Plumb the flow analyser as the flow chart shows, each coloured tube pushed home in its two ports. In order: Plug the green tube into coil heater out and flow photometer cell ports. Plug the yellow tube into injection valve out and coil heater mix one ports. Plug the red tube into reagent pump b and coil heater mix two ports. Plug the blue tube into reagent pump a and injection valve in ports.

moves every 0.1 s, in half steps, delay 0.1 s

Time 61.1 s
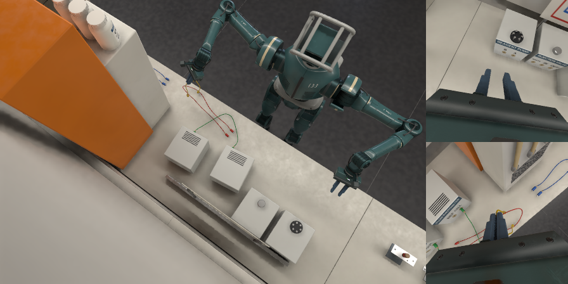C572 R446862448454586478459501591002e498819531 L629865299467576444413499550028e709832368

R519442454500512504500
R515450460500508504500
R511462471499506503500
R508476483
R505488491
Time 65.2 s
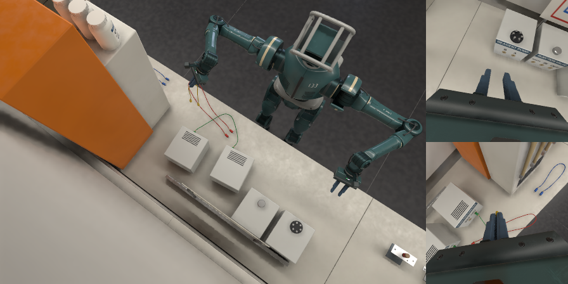C572 R452847436449584481466501594002e483829516 L629865299467576444413499550028e709832369

R540496467503482497500
R550496460503478497500
R559496450502472495500
R569494443502468495500
R583494435503464497500
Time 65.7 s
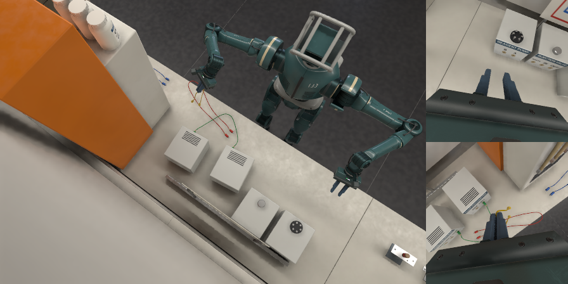C572 R463846426457586474449500586002e478834506 L629865299467576444413499550028e709832368

R592494426503460497500e474510415
R601494422503456497500e480484419
R608492422501454497500e485468421
R609494421499454498500e491470416 Le500500500
R609494419497454499500e497470414
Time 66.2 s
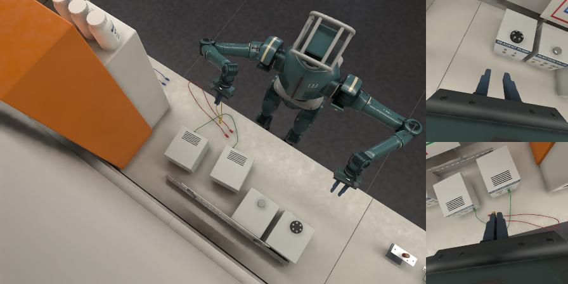C572 R489844407471588462420500561002e472834484 L629864299467576444413499550028e709832368

R606496418497454499500e503478407
R604496419496454500500e509490402
R602498415494454501500e517492401
R600498410494454501500
R594498406491456500500
